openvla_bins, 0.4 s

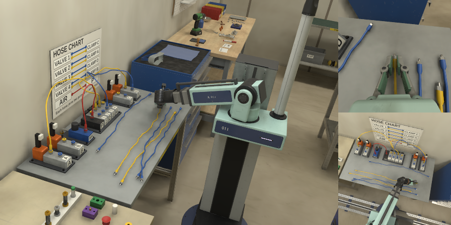R -49 -57 2250, 0 14 99, 99 15 -2, 11. Base. Camera 1020, 12 -88 -46

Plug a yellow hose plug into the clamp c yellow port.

130 72 96 91 154 149 0 128 128 128
